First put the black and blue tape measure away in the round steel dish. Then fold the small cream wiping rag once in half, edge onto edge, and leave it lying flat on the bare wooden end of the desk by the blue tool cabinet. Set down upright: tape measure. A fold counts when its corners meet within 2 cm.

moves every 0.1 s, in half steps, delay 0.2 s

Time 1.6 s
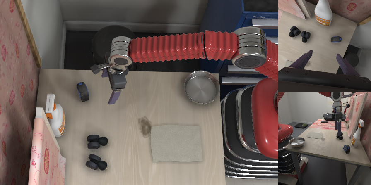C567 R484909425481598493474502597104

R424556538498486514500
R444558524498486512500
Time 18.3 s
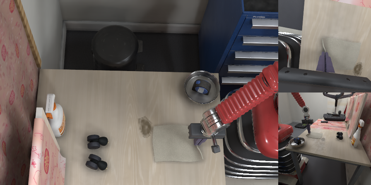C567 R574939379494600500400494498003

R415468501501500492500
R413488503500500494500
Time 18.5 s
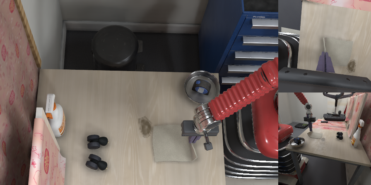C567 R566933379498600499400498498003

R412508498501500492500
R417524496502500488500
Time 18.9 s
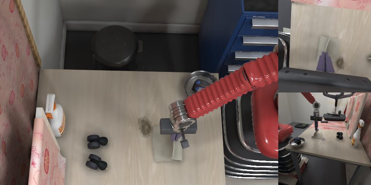C567 R548932380505600500400505498003

R472546497500500481500
R484536499499500485527
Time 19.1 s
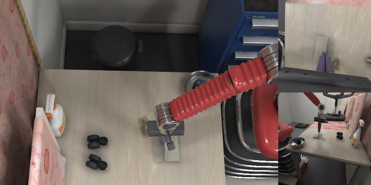C567 R541937379512599500401512498003

R494520500
hold
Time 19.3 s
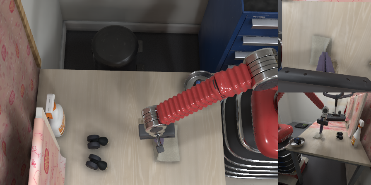C567 R539942379519598500402519498003

hold
hold
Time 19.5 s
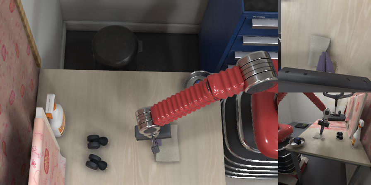C567 R538944379521598500402521498011

hold
hold
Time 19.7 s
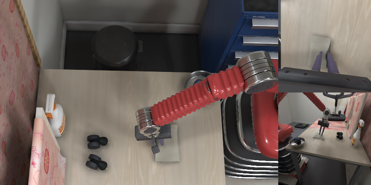C567 R538944379521598500402521498029

hold
R494474498
R488450498500500500540
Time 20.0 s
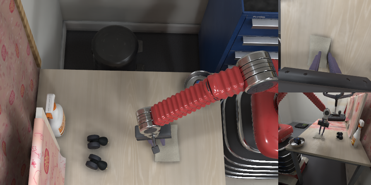C567 R538944379521598500402521498030

R483426501499500508500
R480414502501500515500
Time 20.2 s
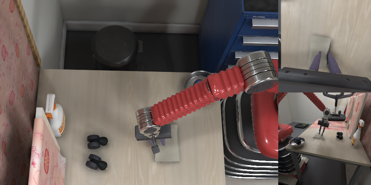C567 R537941379520598500402520498030

R479406499501500522500
R482412496501500523500
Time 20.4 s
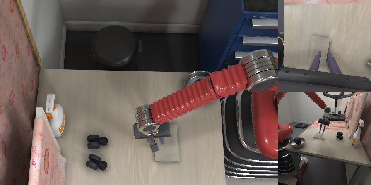C567 R535933379517599499401517498030

R486428498499500521500
R489448501499500515500
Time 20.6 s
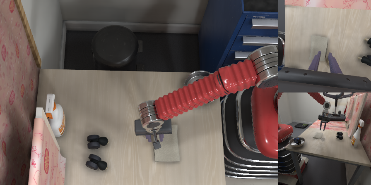C567 R533924379509600500400509498042

R493472502
hold
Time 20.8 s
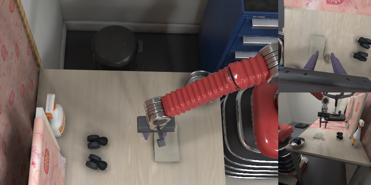C567 R532917378502600500400502498060

R500498500
hold
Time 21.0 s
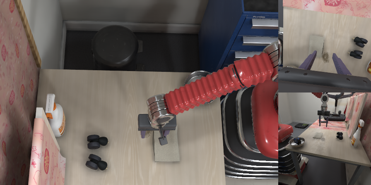C567 R531915378500600500400500498070

hold
hold
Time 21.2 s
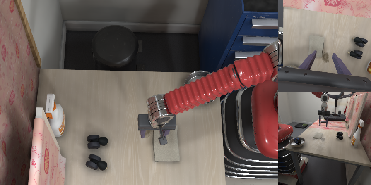C567 R531915378500600500400500498070

hold
hold
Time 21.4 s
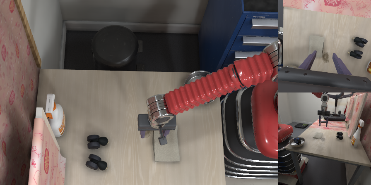C567 R531915378500600500400500498070

hold
hold
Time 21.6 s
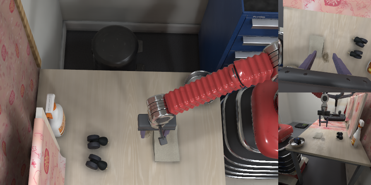C567 R531915378500600500400500498070

hold
hold
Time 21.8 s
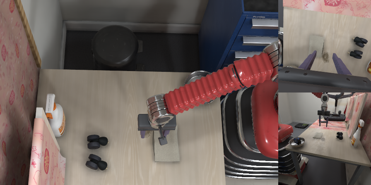C567 R531915378500600500400500498070

done
